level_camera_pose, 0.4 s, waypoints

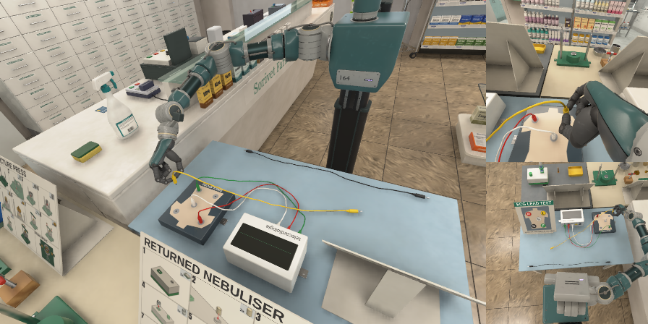R -281 508 520, 35 86 -38, -71 -1 -70, 0, tips 18 37 106, 18 59 107, 7 45 63, -10 43 56, -22 42 51. Base. Camera 669, -8 66 75, 99 12 0
R430627380535586462429499430000t500500500i500500500m500500500r500500500l500500500 B500500500

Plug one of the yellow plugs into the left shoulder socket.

R424636375541580455428498430000t501514493i503486491
